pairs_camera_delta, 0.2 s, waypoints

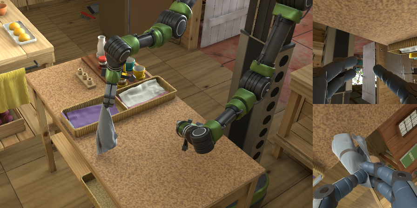R -185 -4 1427, -19 94 29, 9 31 -95, 0, tips 0 -4 142, 12 4 145, -12 3 144. L 148 88 1536, 24 -9 97, -94 -28 20, 26, tips 0 22 146, 12 -21 147, -12 -21 147. Base. Camera 1183, 3 -79 -61

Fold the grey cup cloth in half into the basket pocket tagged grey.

R: position x=-3 y=+2 z=-3 rotation rx=-5.4 ry=+8.3 rz=+2.0 thumb thumb_x=+0 thumb_y=+13 thumb_z=-7 index index_x=+0 index_y=-11 index_z=-6 middle middle_x=+0 middle_y=-11 middle_z=-5 | L: position x=+0 y=+0 z=+0 grip=-1 thumb thumb_x=+0 thumb_y=-1 thumb_z=+0 index index_x=+0 index_y=+0 index_z=+0 middle middle_x=+0 middle_y=+1 middle_z=+0 | base forward=+0 left=+0 turn_left=+0.0
